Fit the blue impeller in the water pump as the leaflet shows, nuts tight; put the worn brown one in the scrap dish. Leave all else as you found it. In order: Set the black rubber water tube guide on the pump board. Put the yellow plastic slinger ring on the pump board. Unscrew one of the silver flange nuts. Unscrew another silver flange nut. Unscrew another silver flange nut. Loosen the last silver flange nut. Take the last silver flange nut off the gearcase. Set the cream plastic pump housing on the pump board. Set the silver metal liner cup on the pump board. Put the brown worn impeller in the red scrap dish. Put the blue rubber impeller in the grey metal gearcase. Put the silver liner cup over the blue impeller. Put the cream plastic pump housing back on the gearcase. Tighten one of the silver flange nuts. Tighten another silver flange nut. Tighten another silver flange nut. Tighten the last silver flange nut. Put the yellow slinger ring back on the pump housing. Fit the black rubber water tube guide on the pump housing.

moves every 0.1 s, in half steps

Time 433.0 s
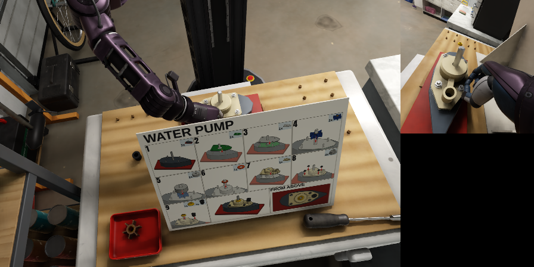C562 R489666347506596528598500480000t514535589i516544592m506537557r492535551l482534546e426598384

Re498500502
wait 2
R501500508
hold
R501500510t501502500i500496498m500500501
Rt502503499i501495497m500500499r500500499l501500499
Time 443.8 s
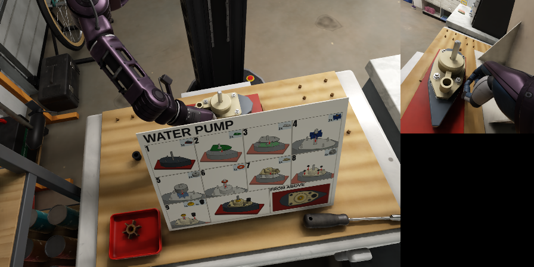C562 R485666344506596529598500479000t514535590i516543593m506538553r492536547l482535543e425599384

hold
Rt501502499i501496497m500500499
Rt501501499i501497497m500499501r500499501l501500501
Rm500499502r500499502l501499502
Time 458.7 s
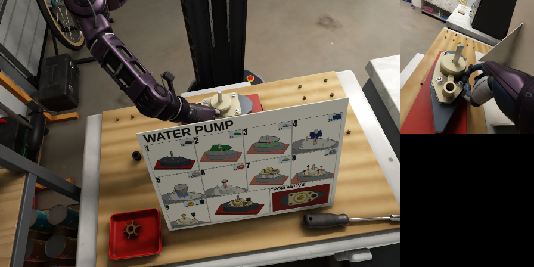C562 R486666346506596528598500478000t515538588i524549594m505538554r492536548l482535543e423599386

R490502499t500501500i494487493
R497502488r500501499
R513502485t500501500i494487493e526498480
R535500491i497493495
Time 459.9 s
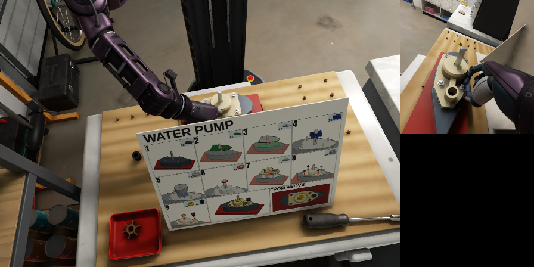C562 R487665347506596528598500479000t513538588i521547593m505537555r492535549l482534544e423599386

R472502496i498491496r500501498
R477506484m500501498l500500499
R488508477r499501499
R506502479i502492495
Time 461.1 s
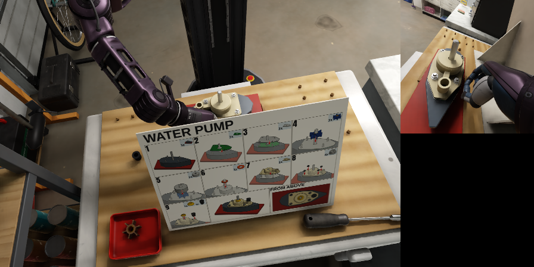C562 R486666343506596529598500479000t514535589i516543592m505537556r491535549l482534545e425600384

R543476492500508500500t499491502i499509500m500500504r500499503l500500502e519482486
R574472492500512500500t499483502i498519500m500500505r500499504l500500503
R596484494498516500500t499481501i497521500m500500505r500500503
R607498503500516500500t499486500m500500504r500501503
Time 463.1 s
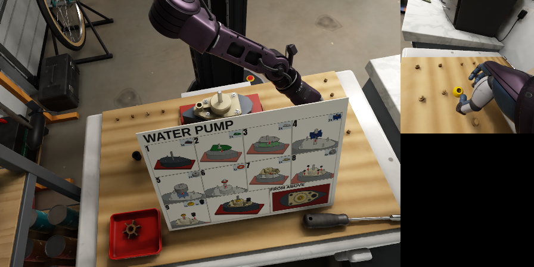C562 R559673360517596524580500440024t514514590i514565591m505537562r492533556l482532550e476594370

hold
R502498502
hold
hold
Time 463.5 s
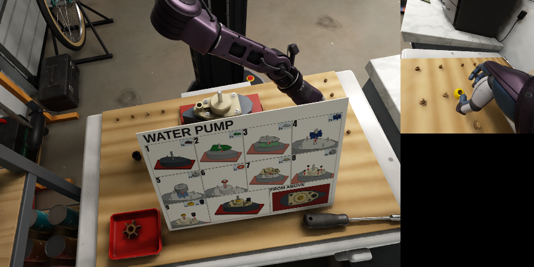C562 R559673360518596523580500440024t514514590i514565591m505537562r492533556l482532550e477595370

R502524504
R504548504
R504552504
R504536502500502500500
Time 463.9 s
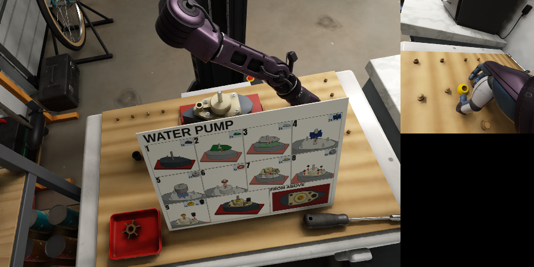C562 R560680360518596523580500440024t514514590i514565591m505537562r492533556l482532550e478601370

R502518502
R500508502
hold
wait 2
R502500502
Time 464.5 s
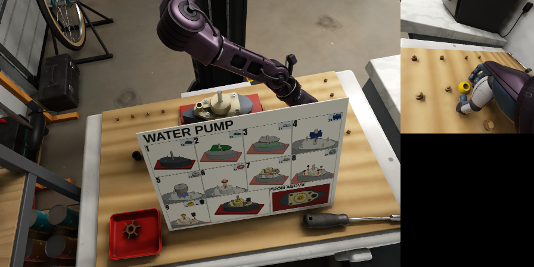C562 R560682360518596523579500439024t514514590i514565591m505537562r492533556l482532550e478604370

R502504502
R502506504
hold
R500498502
hold
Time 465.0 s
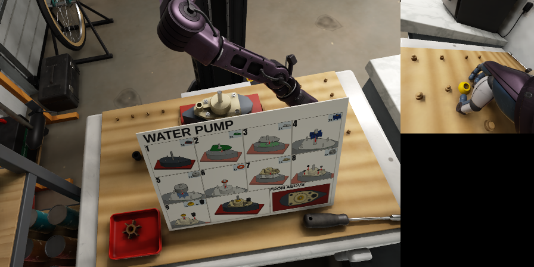C562 R560683360518596523579500439024t514514590i514565591m505537562r492533556l482532550e478604370

Ri500499501
hold
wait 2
Rt501511500i501488500
hold
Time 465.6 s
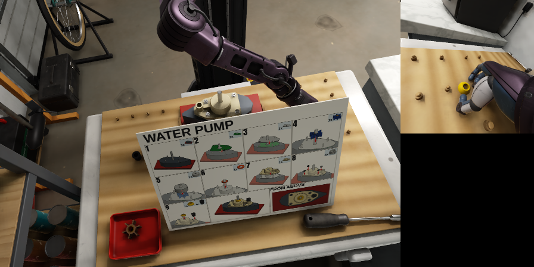C562 R560682360518596523579500439022t514515590i514563592m505537562r492533556l482532550e478604370

Rt501510500i501488500
R502500504i500497499
Rt500497499i501496498m500500499r500501499
Rt499500498i501493496m500500497r500500498l500501498
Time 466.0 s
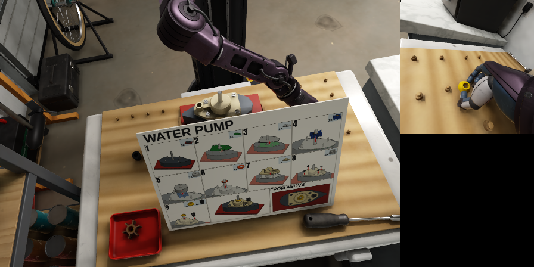C562 R560682360518596523579500439013t514521591i514556592m505537562r492533556l482532550e478604370

Rt500503497i502491495r500500497l501500498
Rt500506498i501494497m500500497
R500502502t500509497i501491497m500500497r500500498l501500498
Rr500500498
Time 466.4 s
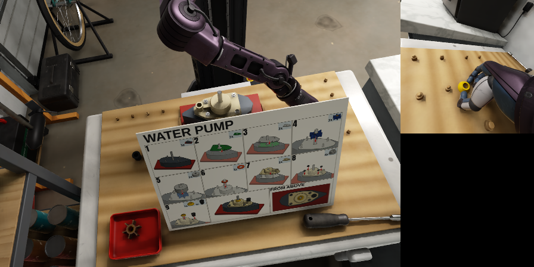C562 R560682361518596523579500439013t514520591i514555591m506537559r492533553l483533548e478604370

Rt500507497m500500497r500500498l500500498
R502502502r500500498l500500498
hold
Ri502490496m500500498r500500498l500501498
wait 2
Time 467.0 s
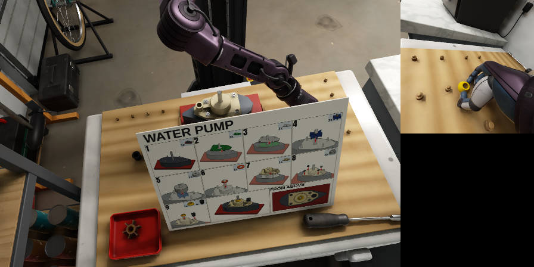C562 R560682360518596523579500439013t514521591i515555592m506537555r492533549l482534544e478604370

R502492502m500501498r500501498l500501499
R498482502
R490466501
R474456502
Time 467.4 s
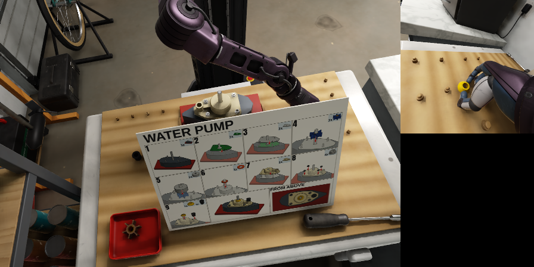C562 R559679360518596523579500439013t514521591i515555592m506538553r492534548l482535543e476602370

R446448499
R419446495r500501500
R403446494
R399446497e399460515
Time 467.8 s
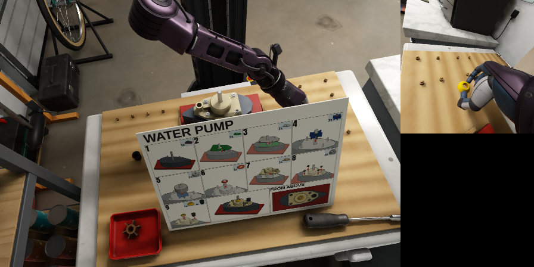C562 R546669359518596523579500439013t514521591i515555592m506538553r492535548l482535543e462593370

R401444496e388476524
R401444494r499501499e386488532
R401444494e391494540
R399446497e396490547
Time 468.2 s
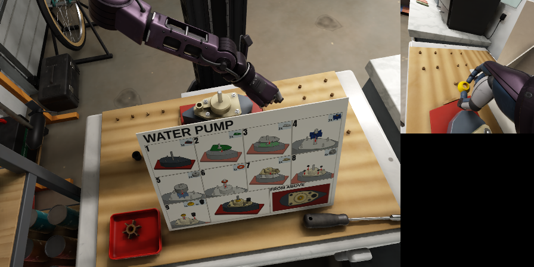C562 R526659358518596523579500439013t514521591i515555592m506538553r491536547l482535543e441589376

R401444496e402492553
R401446496e409492558
R403446494e415498562
R409452496e423510561
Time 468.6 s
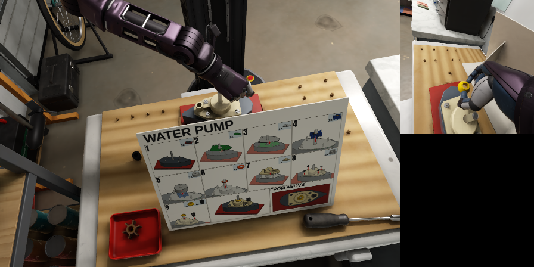C562 R507649357518596523579499439013t514521591i515555592m506538553r491536547l482535543e422588387

R431472496e448514545
R458496498
R482508500
hold
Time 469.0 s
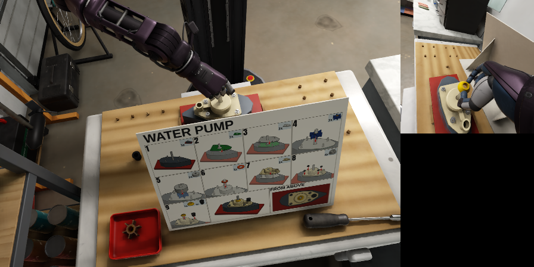C562 R497646356518596523579500439013t514521591i515555592m506538553r491536547l482535543e415590393

hold
hold
R500506498498500498500
R498512496498500496500
R496512498
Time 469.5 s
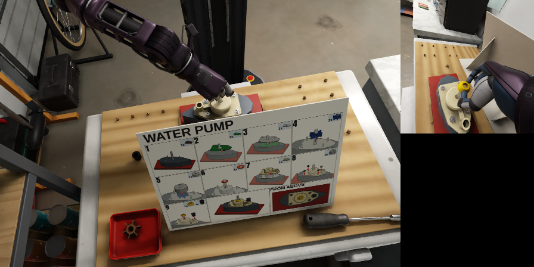C562 R497647355519596522579498439013t514521591i515555592m506538553r491536547l482535543e415591394

R498504500500500498500
hold
hold
R502500502
hold
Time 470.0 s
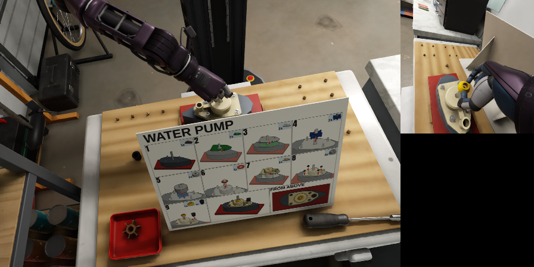C562 R496648355520595522579498439013t514521591i515555592m506538553r491536547l482535543e414591394

hold
R502504502
R504508502
R504510502
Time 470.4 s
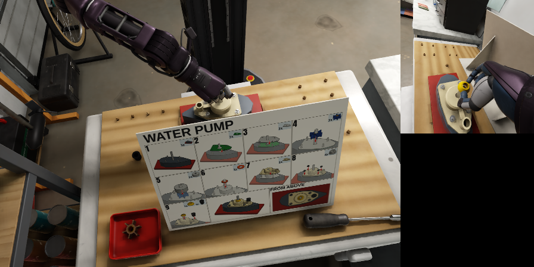C562 R496649355520595522579498439013t514521591i515555592m506538553r491536547l482535543e414592394

R502510504500498498500
hold
R502506502
hold
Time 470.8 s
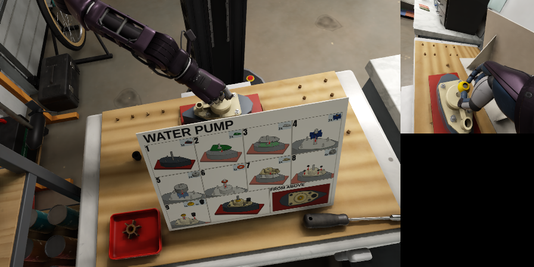C562 R496650355521595523580497440013t514521591i515555592m506538553r491536547l482535543e414592394

hold
hold
R502520502
R502540502500502502500
R502546504
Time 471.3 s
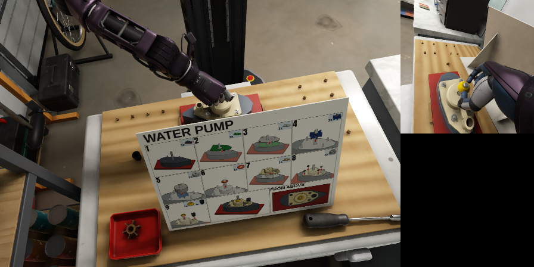C562 R496654355520595523580497440013t514521591i515555592m506538553r491536547l482535543e415593393

R502536502
R502526502500500500500
R502518502
R502510502
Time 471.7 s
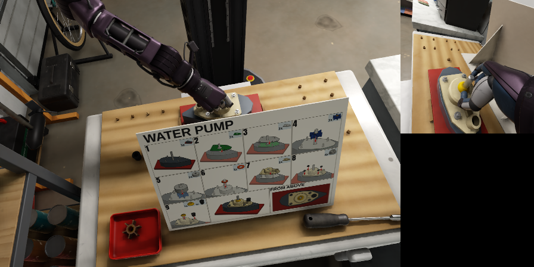C562 R496659355520595523580498439013t514521591i515555592m506538553r491536547l482535543e416595392

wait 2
Rt501504498i501495498
Rt500500501i500499500
Rt500498500i500502500
Rt499495501i499505500
Rt499491500i499510499m500499502r500500501l500500501
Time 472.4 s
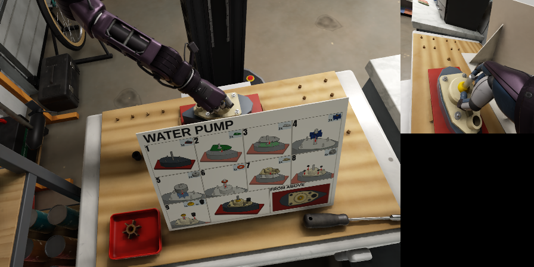C562 R496660355520595523579498439016t514519591i514558592m506538553r491536547l482535543e416595392

Rt499491500i499508499m500499506r501497503l500499503
Rt499493499i500504499m500498506r500498505
Rt499495499m500499506r500499503l501499505
R500494502t499497499i500499500m500500504r500500502
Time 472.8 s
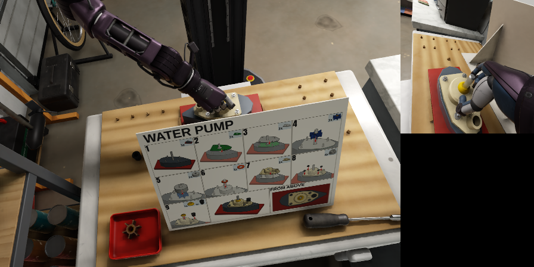C562 R496660355520595523580498439025t514512590i514564591m506536560r491534551l482533547e416595392

R502480502m500501503r500499502l501499503
R502462502t500501500r500500502l500500501
R502444502t501504500r500500502l500500501
R502432502m500500501l500500501e489476513
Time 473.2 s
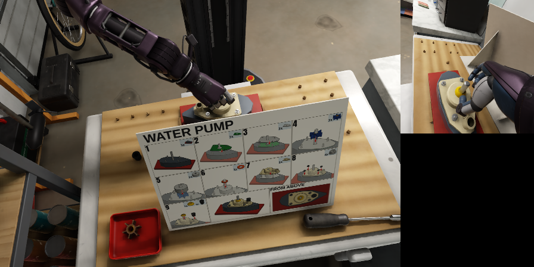C562 R496652355520595523579498439024t513513590i514563592m506537562r492533554l482533549e415594393

R502424502r500500502
R502436504t500502500
R502464502
R502490502
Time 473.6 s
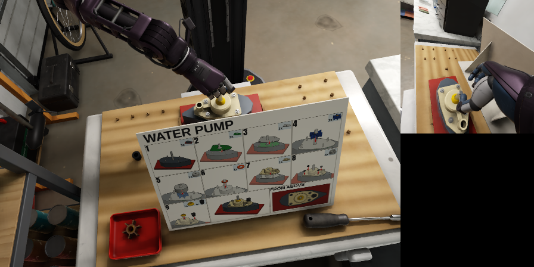C562 R496642356520595523579498439022t514515590i514563592m506537562r492533555l482533550e414590395

hold
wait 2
Rt500498503i500503504m499500503
Rt501492510i501511511m499504519
Rt500482513i502520512m499520535
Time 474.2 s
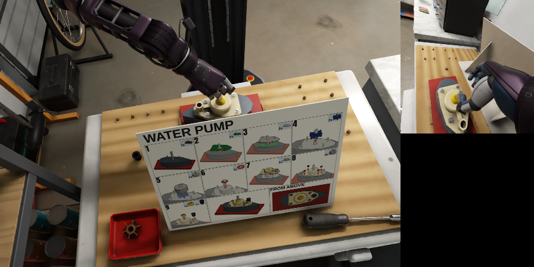C562 R496642355520595523579498439026t514513594i514567596m505536567r492533555l482533550e414590395

Rt501478510i503522508m500546538
Rt500482504i505512503m499545525
Rt499491500i504504501m502536509
Rt498496499i503501500
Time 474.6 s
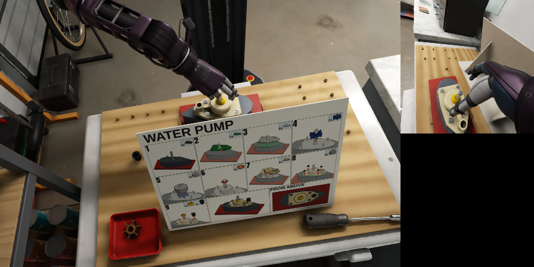C562 R496642355520595523579498439080t514491604i519587605m504582606r492533555l482533550e414590395

hold
hold
R467512485496502504500t500505501i500496501m500497500
R431526466493506507500t500516501i500488501m500489500
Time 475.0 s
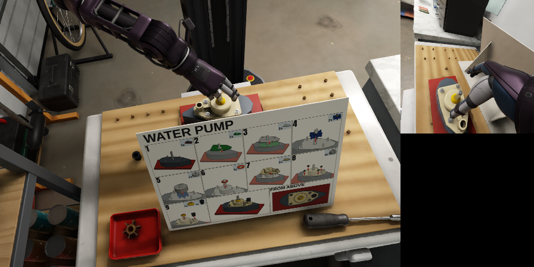C562 R495643355519596522579498439080t513491604i520588605m505589606r492533555l482533550e413590395

R408536454491508509500i500487501
R406536454491508511500t500512500i500489500m500489500
R408536456491508511500t500511500i500490500m500489500
R410534454489508511500t500507500i500490500m500489500
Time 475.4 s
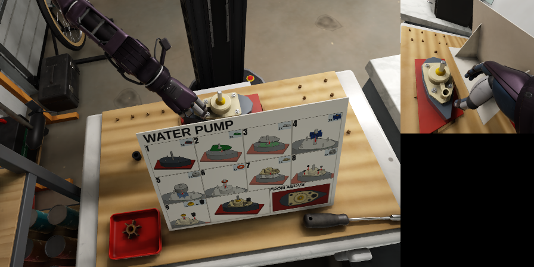C562 R476650345515598516576499435054t513507605i520573606m505575606r492533555l482533550e408595401

R410536454489508511500t500508500i500491500m500489500
R408534454489508511500t501514498i500497499m500496498r500501499l500500499
R408534456491508511500t500503500i500497500m500496500r500501500l501500500
R408534454491508511500t501514497i500491498m500491498r500501499l500500499e500504500
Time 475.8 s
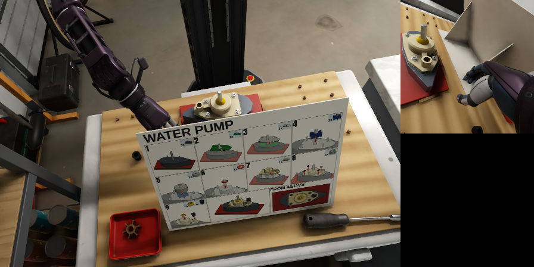C562 R458657336509599509573499431033t513520604i520565605m505566605r492534555l482533550e406597404

R410536454491508511500t499495501i500498500m500498501r500500501l500500501e501502494
R412536453489508511500e505504490
R418532459491508511500t499492501e509506487
R431526466491506509500e511506485
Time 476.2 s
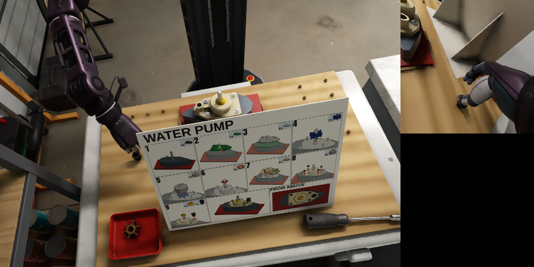C562 R440664327503600502569500428034t512516605i520563605m505563606r492534555l482533550e407598402

R456516480495504506500
R483506491
hold
hold
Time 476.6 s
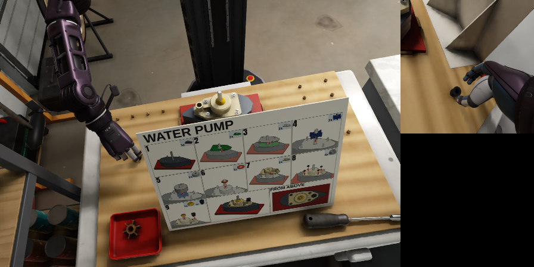C562 R434666324500600500568500426036t512515604i520563605m505563606r492534556l482533551e408598401

hold
hold
R502526502
R504550502
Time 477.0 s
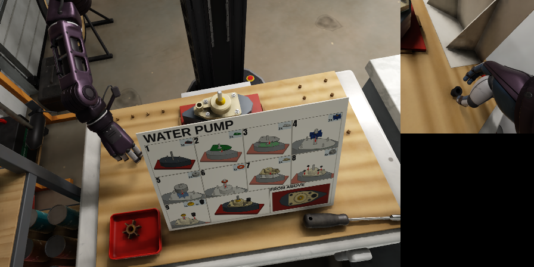C562 R434669324500600500568500427036t512515604i520563605m505564606r492534556l482533551e409599400

R504554500
R504538500
R502520502
hold
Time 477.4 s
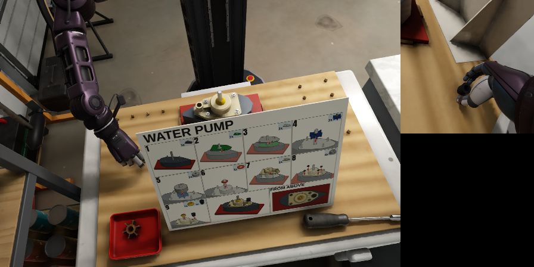C562 R435676324500600500568500427036t512515604i520563605m505564606r492534556l482533551e411601398

hold
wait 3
R502496502
R504496500
hold
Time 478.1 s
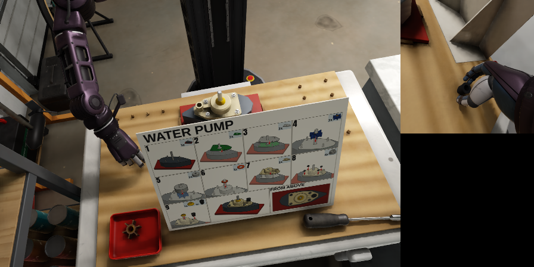C562 R435676324500600500568500426036t512515604i520563605m505564606r492534556l482533551e411601398

hold
hold
Rt500506500i500495500m500493499
Rt500512500i500489500m500487499
Rt500512500i500488500m500488500
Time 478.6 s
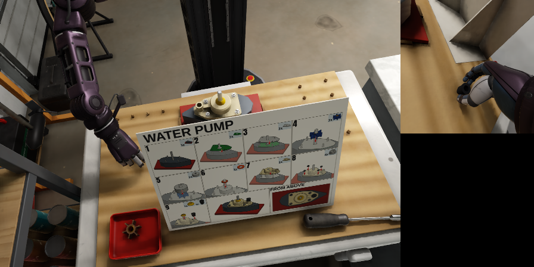C562 R435676323500600500568500426026t512519604i520559605m505558605r492534556l482533551e411601397

Rt500502500i500499500m500499500l500500499
Rt501506498i500499499m500498499r500500499
Rt501512496i499497498m500496497r500500497l501500498
R502494504t502514496i499494498m500493497l501500498
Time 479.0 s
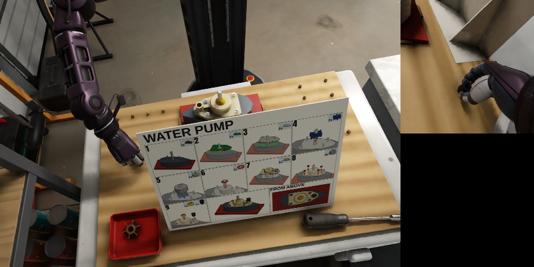C562 R435676323500600500568500426016t513525604i520554605m505554605r492534555l482533550e411601397

R505476506t501511497
R513458511t501511497i500494499m499493498r500500498l501500498
R540448527r500500498
R568448546t500512497r500500498l500500498
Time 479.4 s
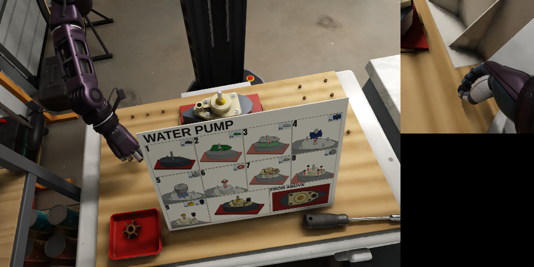C562 R438670325500600500568500426015t513526604i520553605m505554605r492534552l483533547e408599401

R587448559
R594452562t500513496i499494498m500492497r500500498l500500498
R594454562
R594454560
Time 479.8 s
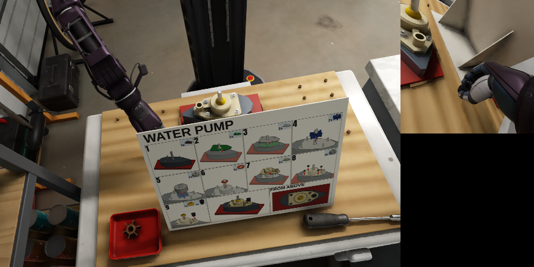C562 R455660337500600500568500427014t513526604i520553605m505554605r492534550l482533545e404598407

R594454560r500501498l500501498
R594454560
R590456561
R585460557
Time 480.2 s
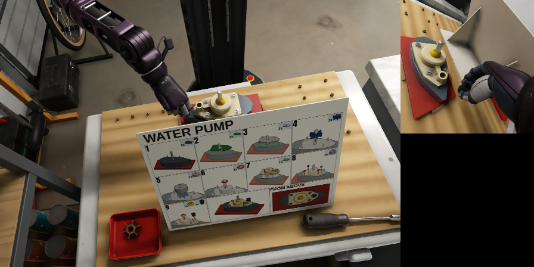C562 R472652348500600500568500426014t512526604i520553605m505553605r492534548l482534543e405596406

R566480543r499501499l500501499
R542500526
R519510512
R508506505
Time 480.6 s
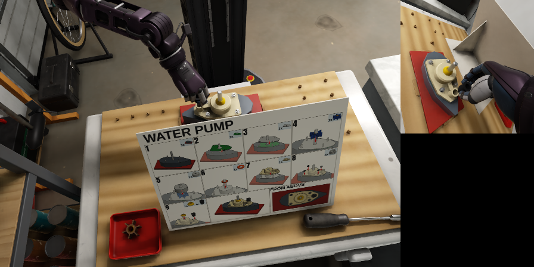C562 R482650354500600500568500426014t512526604i520553605m505553605r491535547l482535543e407595402

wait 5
R500500502
hold
hold
hold
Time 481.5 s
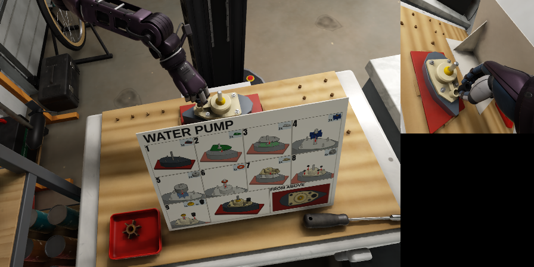C562 R482650354500600500568500426014t512526604i520553605m505553605r491535547l482535543e407595402

R498510504492500495500
R497518508483500489500
R497516510
R501506506
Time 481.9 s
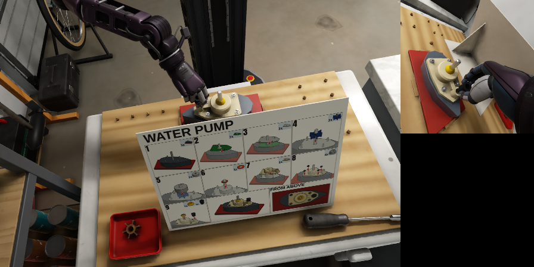C562 R481653355505600493568492427014t512526604i520553605m505553605r491535547l482535543e405597405

hold
hold
hold
R502502502
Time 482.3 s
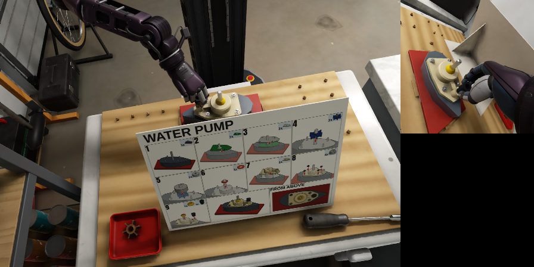C562 R481653355505600493568491427014t512526604i520553605m505553605r491535547l482535543e405597405

R502506502
R502510502
R502510500
R502508502
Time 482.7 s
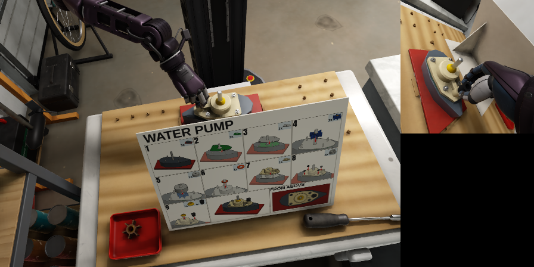C562 R481654355505600493568491427014t512526604i520553605m505553605r491535547l482535543e405598405

hold
hold
hold
R500508502
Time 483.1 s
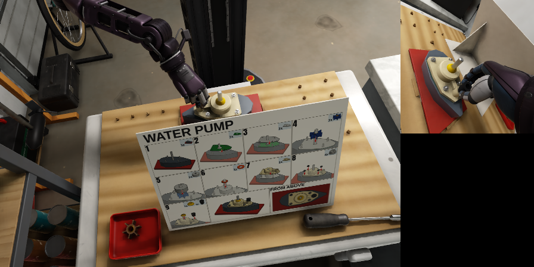C562 R481655355505600492568491427014t512526604i520553605m505554605r491535547l482535543e405598405

R500514502
R500516502500500500500
R502514502
R502506502
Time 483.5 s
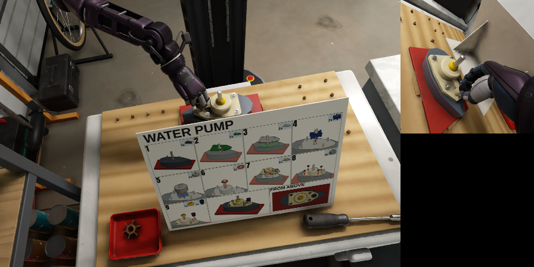C562 R481657355505600492568491427014t512526604i520553605m505554605r491535547l482535543e405598405

hold
hold
R502500502
hold
hold
hold
R502500502
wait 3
Rt501509498i499496499m500494498r500501500
Rt500503500i500499500m500498500r500501500
Rt500499500i500501500m500501500r500499500
Rt500497500i500503500m500503500r500499500
Rt500495500i500506500m500506500
